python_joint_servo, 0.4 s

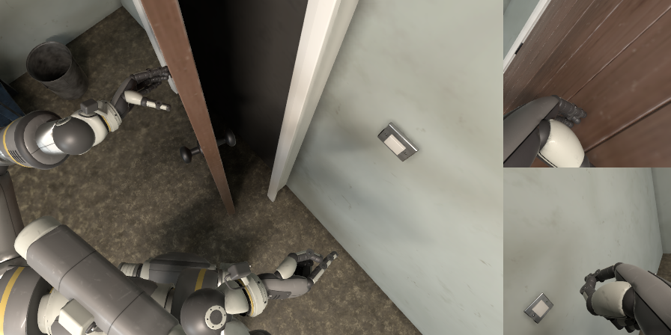R joints 65 139 16 135 -77 107 -22, 267 -370 1423, 84 -31 -45, -40 -91 -12, 0, tips 28 66 79, 24 89 104, 4 34 53, -9 31 50, -18 32 46. L joints 106 30 -59 115 -127 63 -36, 572 -79 1352, 19 -97 -13, -95 -21 23, 81, tips 13 10 103, 17 -89 104, 3 -89 105, -10 -90 102, -24 -88 86. Torso joints 231. Camera 219 -284 2088, 26 2 -97, 7 -100 0
right.servo_j([1.142, 2.431, 0.283, 2.360, -1.345, 1.868, -0.378])
right.gripper.move(0.000)
right.move_thumb(0.028, 0.066, 0.079)
right.move_index(0.024, 0.089, 0.104)
right.move_middle(0.004, 0.034, 0.053)
right.move_ring(-0.009, 0.031, 0.050)
right.move_little(-0.018, 0.032, 0.046)
left.servo_j([1.848, 0.522, -1.034, 2.012, -2.216, 1.096, -0.624])
left.gripper.move(0.081)
left.move_thumb(0.013, 0.010, 0.103)
left.move_index(0.017, -0.089, 0.104)
left.move_middle(0.003, -0.089, 0.105)
left.move_ring(-0.010, -0.090, 0.102)
left.move_little(-0.024, -0.088, 0.086)
torso.move(0.231)

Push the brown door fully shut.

right.servo_j([1.144, 2.429, 0.280, 2.359, -1.347, 1.868, -0.380])
right.move_thumb(0.028, 0.065, 0.080)
right.move_index(0.024, 0.093, 0.102)
left.servo_j([1.845, 0.326, -1.096, 1.803, -2.358, 1.020, -0.641])
left.move_index(0.018, -0.089, 0.104)
left.move_middle(0.003, -0.090, 0.105)
